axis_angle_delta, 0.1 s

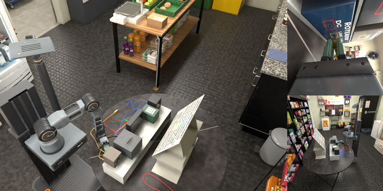R 335 232 54, 90 -42 -7, 7 -3 100, 12. Base. Camera 1055 -322 1535, -42 56 -72, 79 61 1

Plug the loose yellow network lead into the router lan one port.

position: 0.2 -0.1 -0.1; gripper: 0.0
base: 0.0 0.0 0.0
